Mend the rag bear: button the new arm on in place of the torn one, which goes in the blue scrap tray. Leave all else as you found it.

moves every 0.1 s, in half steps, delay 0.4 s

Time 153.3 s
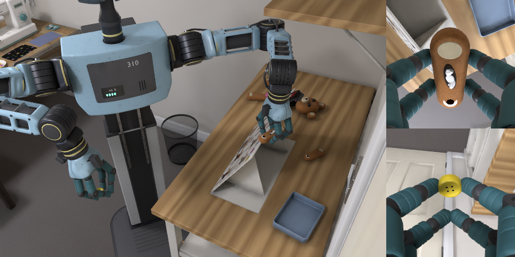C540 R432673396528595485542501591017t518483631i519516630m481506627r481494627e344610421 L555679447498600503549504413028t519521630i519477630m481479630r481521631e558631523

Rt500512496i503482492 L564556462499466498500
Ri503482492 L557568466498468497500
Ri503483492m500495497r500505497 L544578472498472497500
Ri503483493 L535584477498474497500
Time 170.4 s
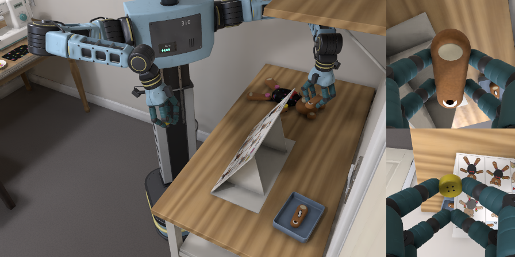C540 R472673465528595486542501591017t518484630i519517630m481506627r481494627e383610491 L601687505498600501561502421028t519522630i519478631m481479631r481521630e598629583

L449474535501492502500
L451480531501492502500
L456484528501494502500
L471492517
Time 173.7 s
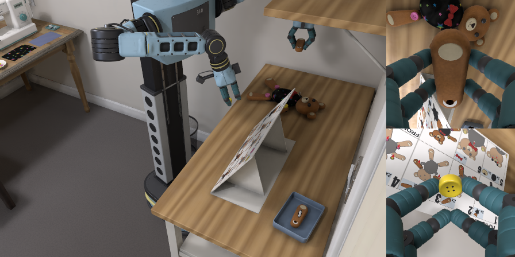C540 R524673492532595499499501600017t518483630i519517630m481506627r481494627e433610476 L605677587497600501593503464028t519522630i519478631m481479631r481521630e583631660

Rt500514495i499479490
Ri499479490 L497498499
Ri499478490 L497498495 B500500502
Ri499478490 L497498490500502500500 B500500504
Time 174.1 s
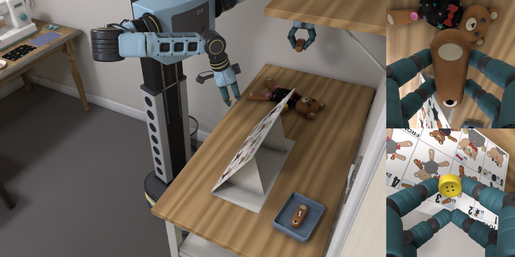C540 R524673492532595499499501600017t519483630i519516630m481506626r481494627e433610476 L605677587497600501593503464028t519522630i519478631m481479631r481521630e583631660

Ri499478490 L496500489 B500501506
Ri499479490 L495500484500504500500 B500501507
Ri499479490 L494500482500504500500 B500501509
Ri499479490m500491496 L494498478500506500500i500531485 B500501510
Ri499479490 L494498474499506498500 B500501511
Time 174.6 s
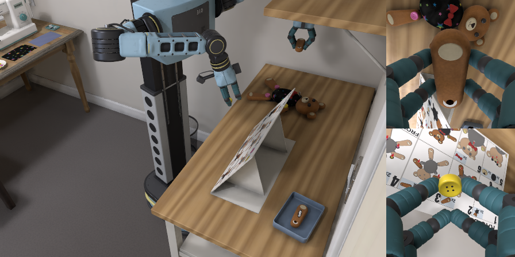C540 R524673492532595499498501600017t519483630i519516630m481506626r481494626e435610476 L605677587497600501593503465028t519522630i519478631m481479631r481521630e583630660

Ri499479490 L493498469499506498500 B500501513
Ri499479491 L493498465500506500500 B500501515
Ri499479491r500508496 L492498463500508500500 B500502516
Ri499479491 L493498460498508501500 B500502516
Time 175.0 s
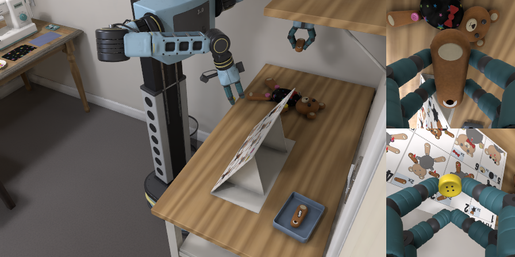C540 R527673494532595500496501600017t519483630i519516630m481506626r481494626e438610475 L605678587497600501593503465028t519522630i519478631m481479631r481521630e583629660

Rt500513495i499479491m500492496 L493498457497508499500 B500502518
Ri499479491 L491498454499510498500 B499502519
Ri499479491 L490498452499510498500 B499502520
Ri499479491 L489498451500510500500 B500502521
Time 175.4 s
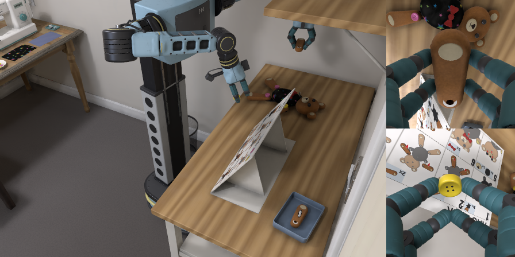C540 R532673497532595501491501600017t519483630i519516630m481506627r481494626e443610474 L605677587497600501594503465028t519522630i519478631m481479631r481521630e583627661

L488498449498510501500 B500502522
L491500445500512500500 B500502522
L490500443499512498500e516480449 B500502523
L490498443499512498500 B500502523
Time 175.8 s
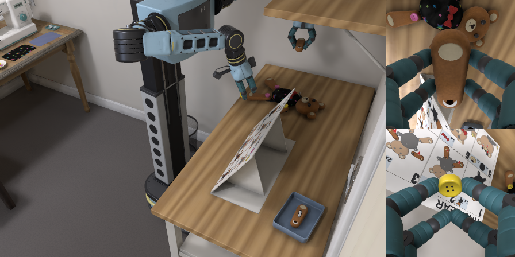C540 R539673502532595504485501599017t519483630i519516630m481506627r481494626e453610474 L605677587497600501594503465028t519522630i519478631m481479631r481521630e583624661

L490498443497512499500 B500502523
L487498443498512501500 B500503524
L489498442498512501500 B500503525
L489498442500512500500 B500502524
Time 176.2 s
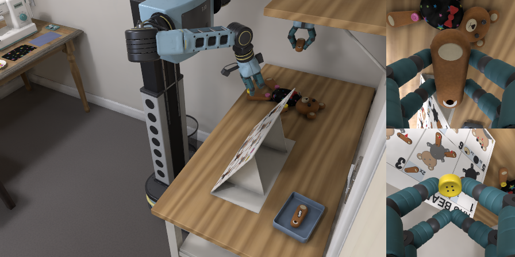C540 R546673507531595506478501598017t519483630i519516630m481506627r481494626e462610473 L605678587497600501593503465028t519522630i519478631m481479631r481521630e582621661

L489500442499512498500 B499502524
L489500442499512498500 B499503524
L488498444499512498500 B500503523
L489498446499510498500 B500502523
